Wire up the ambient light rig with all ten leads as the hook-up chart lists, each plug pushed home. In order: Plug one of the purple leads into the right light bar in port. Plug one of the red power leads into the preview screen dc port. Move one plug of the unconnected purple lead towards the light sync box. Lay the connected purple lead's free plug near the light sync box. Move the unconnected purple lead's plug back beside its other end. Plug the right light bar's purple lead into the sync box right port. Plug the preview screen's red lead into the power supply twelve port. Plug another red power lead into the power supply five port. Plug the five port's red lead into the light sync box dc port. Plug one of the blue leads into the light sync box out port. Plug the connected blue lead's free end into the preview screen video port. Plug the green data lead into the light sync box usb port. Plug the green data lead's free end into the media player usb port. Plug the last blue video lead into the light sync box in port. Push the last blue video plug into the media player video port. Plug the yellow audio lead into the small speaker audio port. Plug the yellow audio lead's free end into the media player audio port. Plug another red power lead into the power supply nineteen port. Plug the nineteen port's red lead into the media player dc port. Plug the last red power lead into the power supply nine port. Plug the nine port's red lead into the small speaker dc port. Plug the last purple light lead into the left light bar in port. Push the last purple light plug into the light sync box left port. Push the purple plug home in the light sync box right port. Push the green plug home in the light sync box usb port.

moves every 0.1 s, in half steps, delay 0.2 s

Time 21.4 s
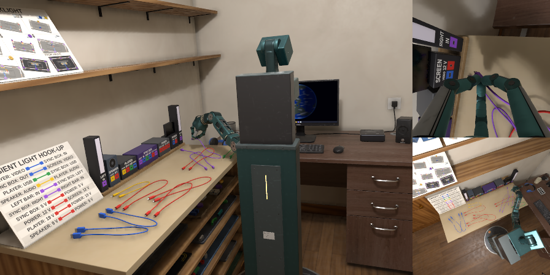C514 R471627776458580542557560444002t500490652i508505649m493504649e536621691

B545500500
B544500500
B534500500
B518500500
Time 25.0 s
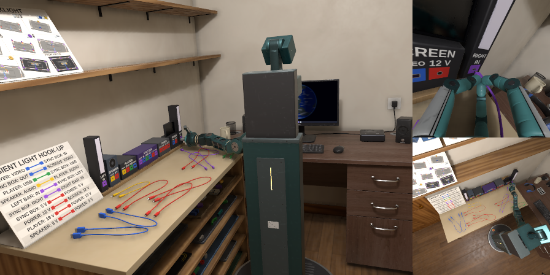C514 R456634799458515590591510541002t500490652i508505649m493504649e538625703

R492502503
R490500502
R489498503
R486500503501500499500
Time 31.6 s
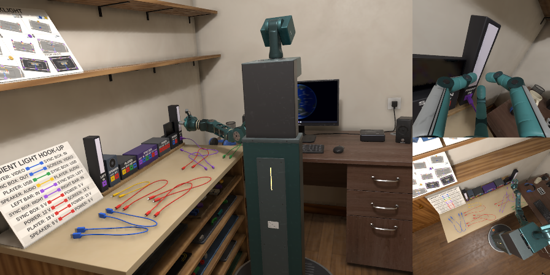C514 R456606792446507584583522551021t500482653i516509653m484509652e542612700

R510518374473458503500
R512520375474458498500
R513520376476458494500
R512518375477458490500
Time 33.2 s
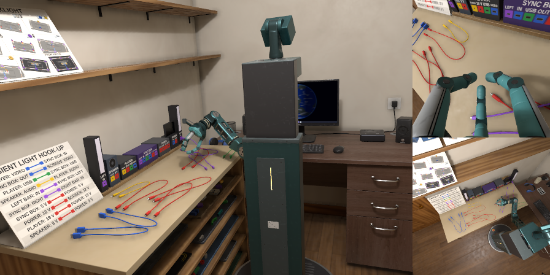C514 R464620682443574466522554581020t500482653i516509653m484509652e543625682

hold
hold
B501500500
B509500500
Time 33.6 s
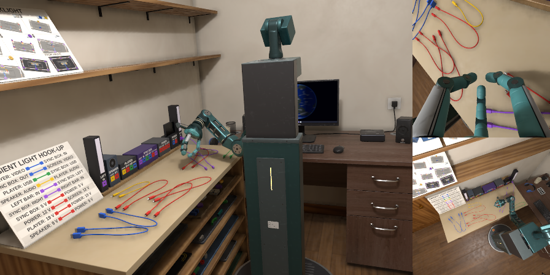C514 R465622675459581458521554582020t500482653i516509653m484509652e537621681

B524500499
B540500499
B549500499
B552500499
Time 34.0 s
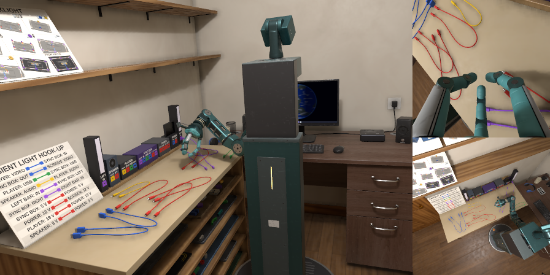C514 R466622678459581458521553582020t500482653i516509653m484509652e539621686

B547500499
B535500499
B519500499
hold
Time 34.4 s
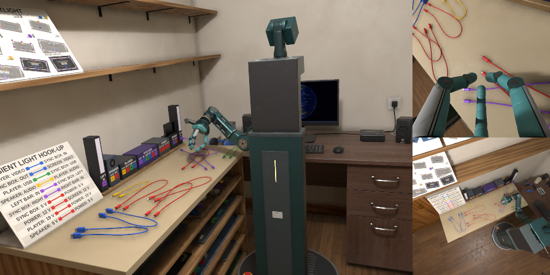C514 R475622700458580457521554582020t500482653i516509653m484509652e547621705

hold
hold
hold
hold
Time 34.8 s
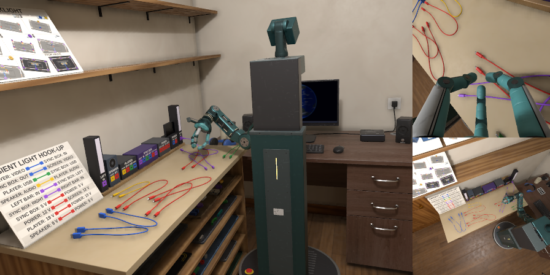C514 R476622704458580458521554582020t500482653i516509653m484509652e549621710

R500526500491500489500
R497552497481502477500
R496558496479502473500
R496550496482500475500
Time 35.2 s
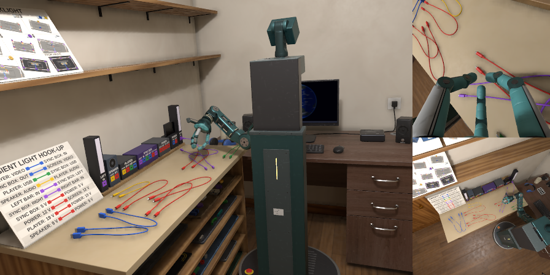C514 R477624704461581456523555580020t500482653i516509653m484509652e549621710

R497528497489500485500
R500508500497500494500
hold
R501500499
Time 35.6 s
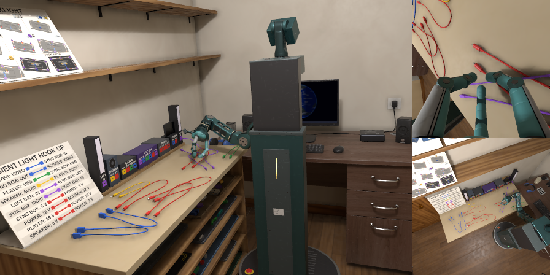C514 R476634702474580445533561572020t500482653i516509653m484509652e547620710

R498502496
R492518479
R484534461
R484542464
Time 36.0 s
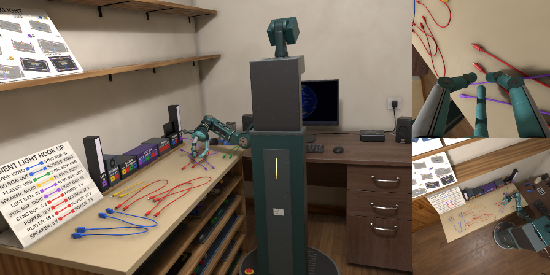C514 R476634702475580445533560573020t500482653i516509653m484509652e547620710

R491540478
R495526490
R499514499
R500508500500502500500
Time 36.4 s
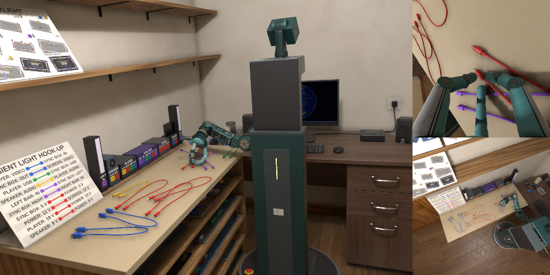C514 R473642695475580445533560573020t500482653i516509653m484509652e548623706

hold
hold
Ri486492493m514492493
Ri485491492m515491492
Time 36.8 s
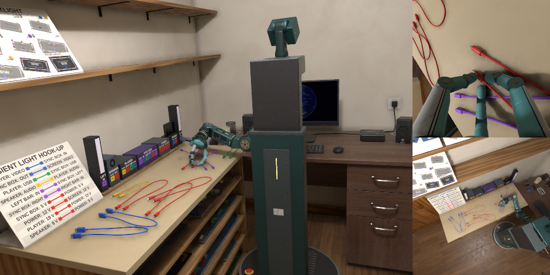C514 R473643695474580445533561572018t500482653i515508652m485508652e548623705

R500504500
Ri492496495m508496495
hold
hold
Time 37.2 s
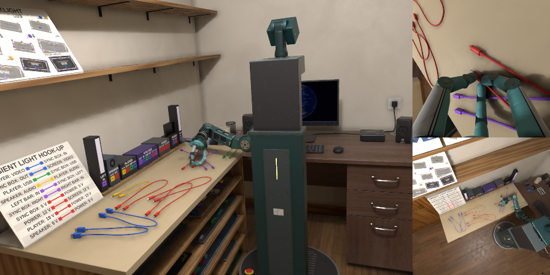C514 R473644695474580445534560572008t500482653i508505649m492505649e548623705

Rm507496496
Ri493496496
hold
hold
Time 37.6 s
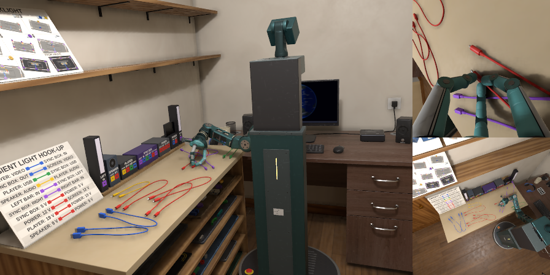C514 R473644695474580445534560572008t500482653i508504649m492504649e548623705

R500490500
R500478500
R500458500
R499442499
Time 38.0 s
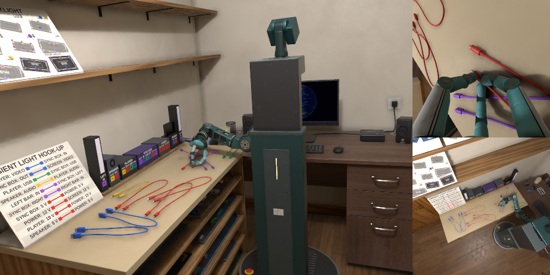C514 R473643695474580445534560572007t500482653i507504649m492504649e548623705

R499432499
R499436499
R500460500
hold
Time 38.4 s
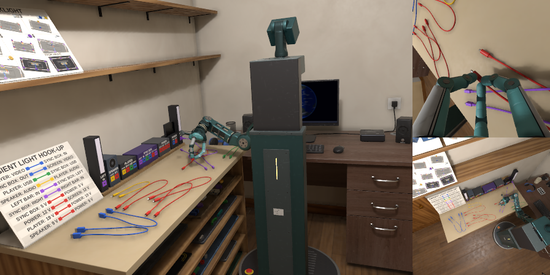C514 R473632695474580446534560572007t500482653i508504649m492504649e546621707

hold
hold
Rt500508500i485492489m515492489
hold
hold
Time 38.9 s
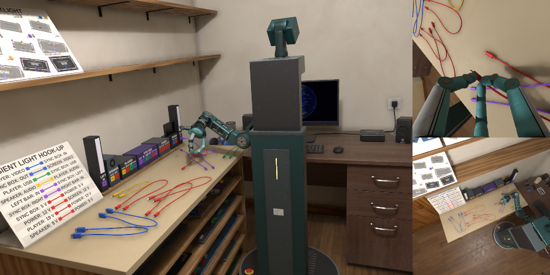C514 R473627695474580445534560572007t500482653i507504649m492504649e544619708

Rt500508498
Rt500510497
Rt500512496
Rt500511495
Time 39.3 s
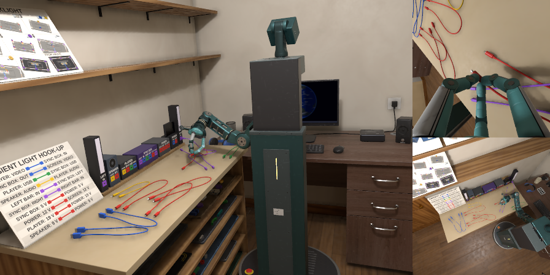C514 R473627695474580445534560572003t500487654i507504649m493504648e544619708

hold
hold
Rt500497499
Rt500495499
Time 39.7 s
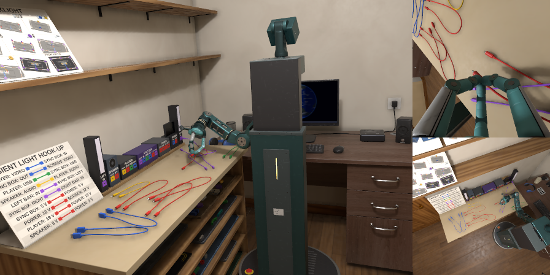C514 R473627695474580445534560572001t500492653i507504649m492504649e544619708

Rt500493499
R529492513497510503500t500494501
R574482532490526507500t500498502
R605478545486538509500t500503501
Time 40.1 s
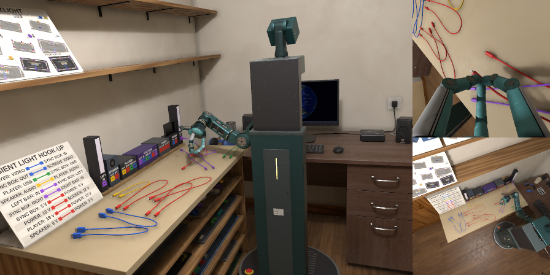C514 R473627695474580445534560572003t500488651i507504648m493504648e544619708

R614476545486542509500
R611474545489544506500
R605470548493546502500t500507498
R596470553497548500500t500510497
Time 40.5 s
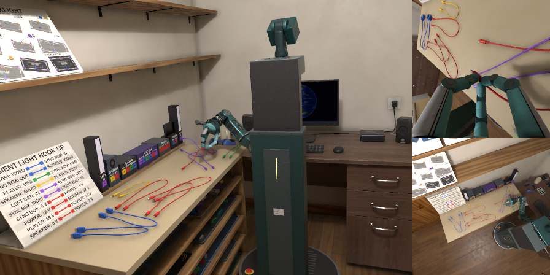C514 R491622704456573448546568557004t500486653i507504648m493504648e563631706

R584472559499550499500t500512496
R568474565500550497500t500512496
R548478569500552497500
R523484578500552497500t500510495
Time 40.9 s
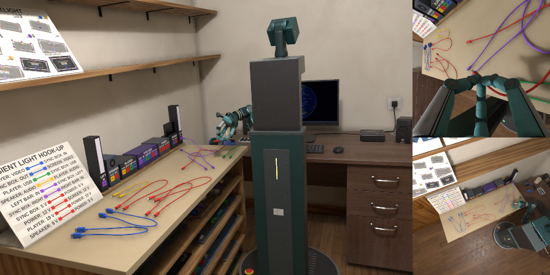C514 R512616716439571465562570535001t500490653i507504648m493504648e579636703

R498488588503552497500
R473496595503550497500
R450504598501548499500
R433510596500544500500
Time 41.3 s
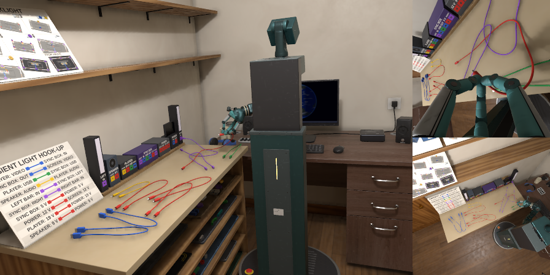C514 R518612733431572491572569509001t500491653i507504649m492504648e583637704

R423514589501538501500
R417518581501534501500
R412522574501528501500
R406528566500524503500
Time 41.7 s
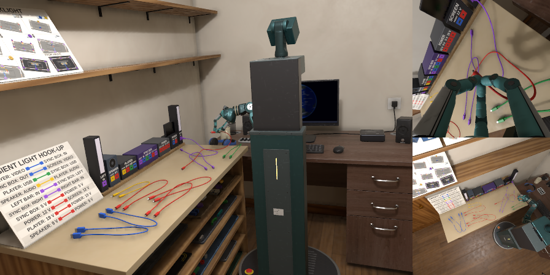C514 R504614754432573512571569486000t500492653i507504649m492504649e577635707

R402534559499520501500
R400536555499514501500
R399536551499510501500
R401536545499506501500
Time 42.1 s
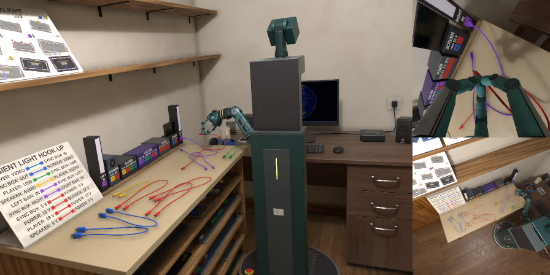C514 R485620769435573523567569472000t500492653i507504649m492504649e567630710

R404534542
R412532536501502501500
R422530529
R447520519
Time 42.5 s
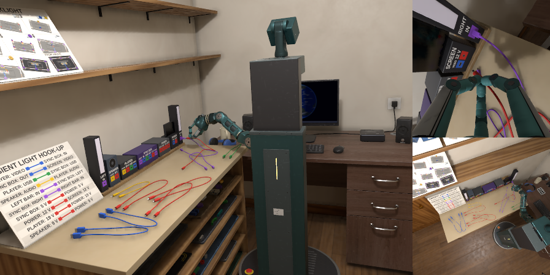C514 R464627780436573525565569468000t500492653i507504649m492504648e555622716

R476508508
hold
R500500497
hold
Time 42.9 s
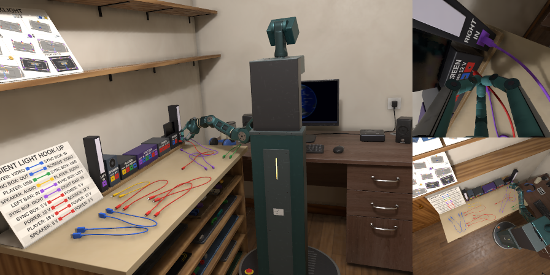C514 R453632785436572526565569468000t500492653i507504649m492504648e548615719

hold
hold
R497500500
hold
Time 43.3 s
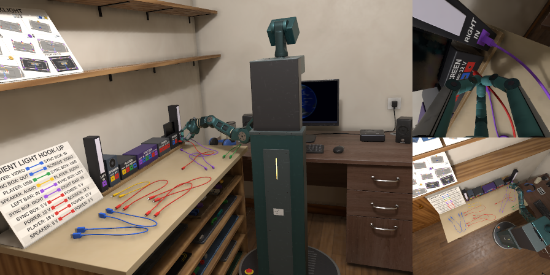C514 R453632784436572526565569468000t500492653i507504649m492504648e548615719

hold
hold
R499500501
R495500506503498500500
R493500507
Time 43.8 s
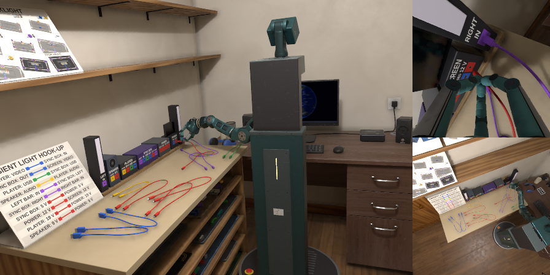C514 R452632784436572526565569468000t500492653i507504649m492504648e548615719

R492500506
R490500505501500501500
R489498503
R490498502
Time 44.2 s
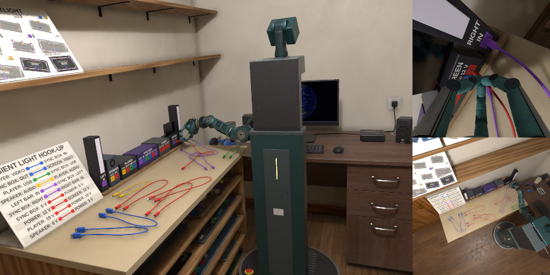C514 R450632786436572527565570470000t500492653i507504649m492504648e547614720

R490498505
R487498505
R486500506
R486500506
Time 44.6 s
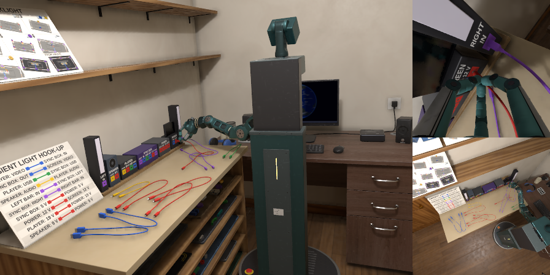C514 R449631786435572527565570470000t500492652i508504649m492504649e546612721

R485500505
R485500505
R486500506
R485500508t500494501
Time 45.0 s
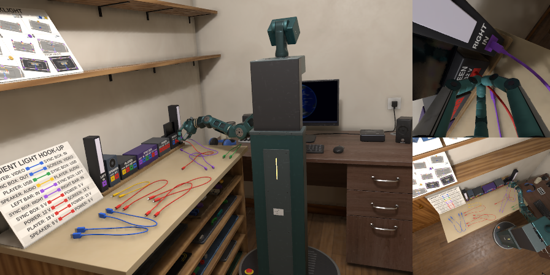C514 R448632787436572526565570470000t500493652i508504649m492505648e544610722

R482500508t500491501
R496502502500500500500t500489501
Rt500493501
Rt500502500
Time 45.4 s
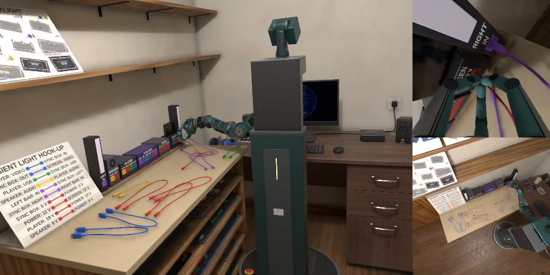C514 R447632787436572526565569470004t500487653i508504648m492505648e544609722

Rt500506500
hold
hold
R496498502t500493500i510506505m490505505
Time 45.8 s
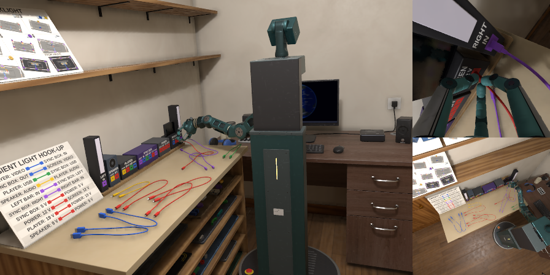C514 R447632787436572526566569470004t500487653i507504648m492505648e544610722

Ri513507505m489507505
Rt500494499i514508506m487508506
Ri506504502m494504502
R500498500501500501500i500500499m500500501
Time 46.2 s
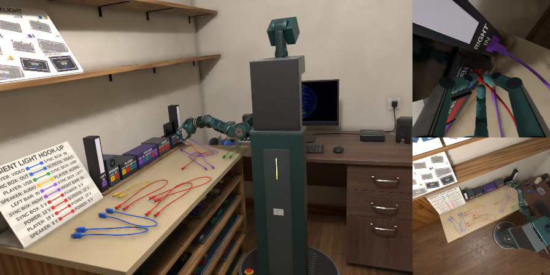C514 R447631787436572526565569470019t500482653i515509652m485509652e544610722

Ri497498499m503499499
R504496498
R513486495
R519476491511498497500
